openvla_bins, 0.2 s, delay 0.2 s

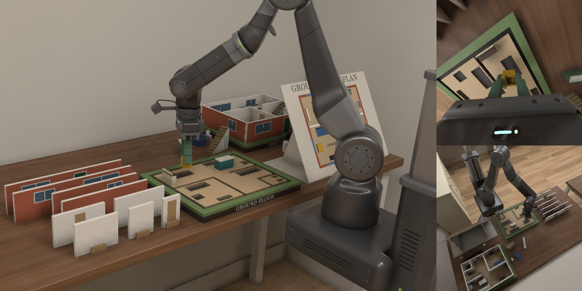R -91 34 1563, -6 93 36, -24 -36 90, 27. Base. Camera 1460, 6 -94 -35

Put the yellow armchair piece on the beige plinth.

137 141 97 125 194 152 41 128 128 128
